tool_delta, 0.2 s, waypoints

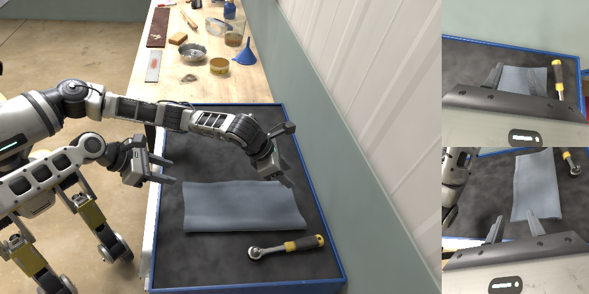R -101 577 458, 76 61 21, 27 0 -96, 46. L 215 588 472, 67 74 -1, -1 -1 -100, 50. Camera 682, 4 72 69, 100 -6 0

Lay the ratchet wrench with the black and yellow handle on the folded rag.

R467542418491500506500 L485571484504502491503
